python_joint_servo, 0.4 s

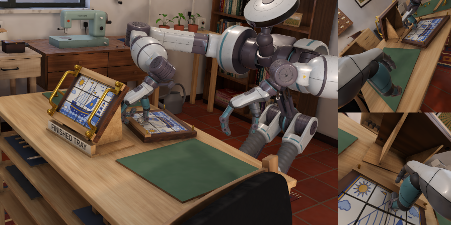R joints -47 132 78 114 53 -83 92, 780 -187 29, 2 -3 -100, 93 -37 3, 21, tips 24 30 133, 25 87 135, 8 55 93. L joints 146 71 -104 118 96 -54 3, 679 257 121, 0 0 -100, -71 70 0, 66, tips 21 -15 153, 30 -101 155, 5 -101 154. Torso joints 281. Base. Camera 1997 1104 693, -70 -63 -32, -69 72 8
right.servo_j([-0.812, 2.309, 1.368, 1.986, 0.925, -1.447, 1.604])
right.gripper.move(0.021)
right.move_thumb(0.024, 0.030, 0.133)
right.move_index(0.025, 0.087, 0.135)
right.move_middle(0.008, 0.055, 0.093)
left.servo_j([2.553, 1.231, -1.812, 2.061, 1.682, -0.949, 0.052])
left.gripper.move(0.066)
left.move_thumb(0.021, -0.015, 0.153)
left.move_index(0.030, -0.101, 0.155)
left.move_middle(0.005, -0.101, 0.154)
torso.move(0.281)
base.move(0.000, 0.000, 0.000)

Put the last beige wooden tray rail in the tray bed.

right.servo_j([-0.781, 2.303, 1.375, 1.991, 0.957, -1.460, 1.588])
right.move_thumb(0.024, 0.029, 0.133)
right.move_index(0.026, 0.087, 0.135)
right.move_middle(0.008, 0.055, 0.092)
left.move_middle(0.006, -0.100, 0.154)
